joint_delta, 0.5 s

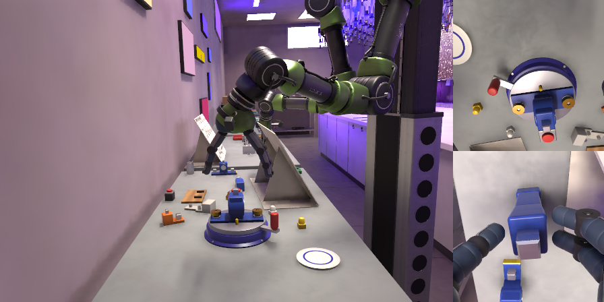R joints 44 -22 115 -33 -71 -121, 246 -457 130, 0 0 -100, 14 99 0, 41, tips 0 -30 146, 12 28 146, -12 28 146. L joints 16 16 92 28 -80 136, 601 320 233, 0 0 -100, 86 -50 0, 126, tips 0 75 145, 12 -74 147, -12 -74 147. Torso joints 842. Base. Camera 797 1049 415, -23 -96 -18, -97 24 -4

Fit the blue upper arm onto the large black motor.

R496500499498499504487t500508500i500492500m500493500
